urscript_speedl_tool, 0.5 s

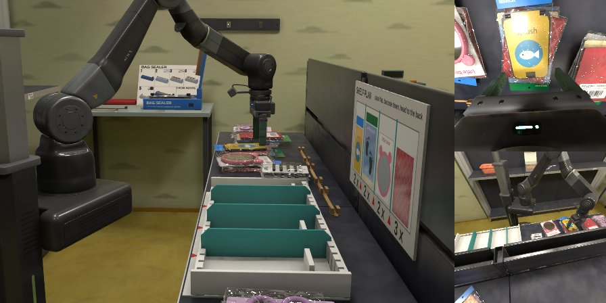R 102 296 1533, 0 100 -1, -11 1 99, 103. Base. Camera 342, 0 22 98, 100 0 0

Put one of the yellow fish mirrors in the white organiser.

speedl(in_tool([0.001, 0.002, 0.004, 0.00, 0.00, 0.00]), a=5)
rq_move(15)
set_base([0.000, 0.000, 0.000])
